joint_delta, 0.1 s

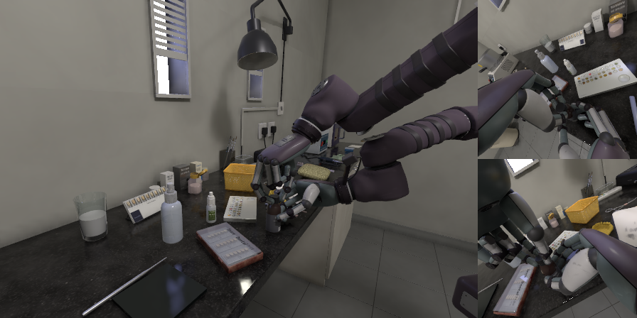R joints -43 76 46 72 51 -36 -22, 333 580 804, -17 87 -46, 98 19 0, 26, tips 16 17 140, 22 58 141, 4 57 141, -12 50 135, -27 52 121. L joints 45 -12 10 130 -67 47 99, 327 586 844, 0 0 -100, 1 -100 0, 13, tips 16 -28 139, 24 -57 140, 5 -55 139, -9 -34 60, -22 -34 55. Torso joints 304. Camera -154 770 1055, 95 -19 -23, -19 -98 2

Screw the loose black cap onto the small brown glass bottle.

R501500500502498500502485t501532491i498480491m500490496r500498499l500500500 L479461423524524322237487t502470489i497515494m500513494r500499498l500499498
